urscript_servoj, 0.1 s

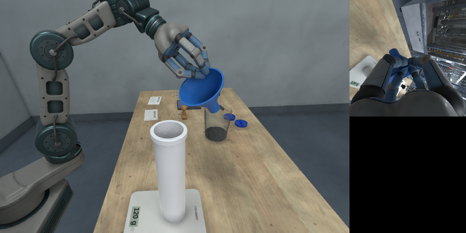R joints 37 24 7 67 69 45 26, 175 -570 1278, -37 -70 -61, -82 -7 57, 2, tips 0 -10 156, 10 0 156, 0 11 156, -10 0 156. Torso joints 573. Camera -311 -481 1421, 87 -2 -50, -3 -100 -3
servoj([0.6502, 0.4131, 0.1280, 1.1750, 1.2060, 0.7792, 0.4456])
rq_move(252)
set_thumb([0.000, -0.010, 0.156])
set_index([0.010, 0.000, 0.156])
set_middle([0.000, 0.011, 0.156])
set_ring([-0.010, 0.000, 0.156])
set_torso([0.573])

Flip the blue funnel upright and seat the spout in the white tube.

servoj([0.6450, 0.4336, 0.0433, 1.2205, 1.1909, 0.7776, 0.2535])
rq_move(255)
set_thumb([0.000, 0.010, 0.143])
set_index([-0.022, 0.000, 0.131])
set_middle([0.000, -0.021, 0.132])
set_ring([0.021, 0.000, 0.132])
